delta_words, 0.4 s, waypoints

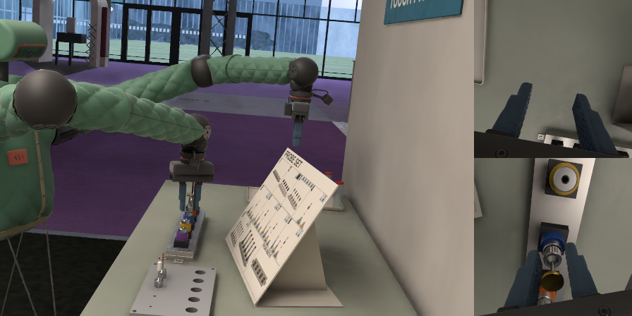R -94 450 1618, 0 100 0, -94 0 -34, 27. L 202 283 1834, 0 100 0, -4 0 -100, 46. Base. Camera 1375, 1 19 98, 100 -8 0

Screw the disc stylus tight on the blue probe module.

R down 1 ccw 44 L right 0 B500500500
